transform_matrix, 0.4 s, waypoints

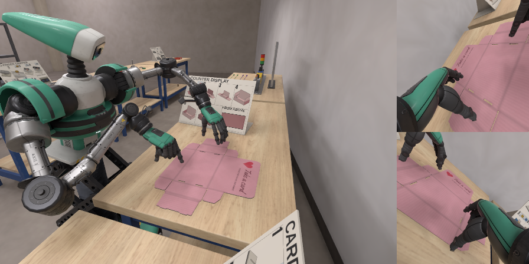R 447 -41 74, 10 3 -99, 99 7 10, 60, tips 15 -5 125, 15 98 126, 6 43 74, -10 40 66, -21 39 59. L 552 170 80, 4 -1 -100, -82 57 -4, 95, tips 15 8 124, 21 -102 126, 4 -103 125, -12 -103 122, -28 -102 104. Base. Camera 771 -630 497, -30 85 -43, 95 32 -1
right matrix: -0.073 0.992 0.102 0.447 0.997 0.071 0.026 -0.041 0.018 0.103 -0.994 0.074; gripper: 0.060; thumb: 0.015 -0.005 0.125; index: 0.015 0.098 0.126; middle: 0.006 0.043 0.074; ring: -0.010 0.040 0.066; little: -0.021 0.039 0.059
left matrix: -0.570 -0.821 0.040 0.552 -0.822 0.570 -0.013 0.170 -0.012 -0.040 -0.999 0.080; gripper: 0.095; thumb: 0.015 0.008 0.124; index: 0.021 -0.102 0.126; middle: 0.004 -0.103 0.125; ring: -0.012 -0.103 0.122; little: -0.028 -0.102 0.104
base: 0.000 0.000 0.000

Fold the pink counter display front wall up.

right matrix: -0.039 0.992 0.118 0.443 0.999 0.037 0.023 -0.010 0.018 0.119 -0.993 0.083; gripper: 0.054; thumb: 0.015 0.000 0.124; index: 0.015 0.093 0.125; ring: -0.010 0.040 0.065; little: -0.021 0.039 0.058
left matrix: -0.795 -0.607 0.020 0.612 -0.607 0.795 -0.013 0.112 -0.008 -0.023 -1.000 0.095; gripper: 0.083; thumb: 0.015 0.002 0.126; index: 0.021 -0.098 0.126; middle: 0.004 -0.100 0.125; ring: -0.012 -0.099 0.122; little: -0.028 -0.100 0.105
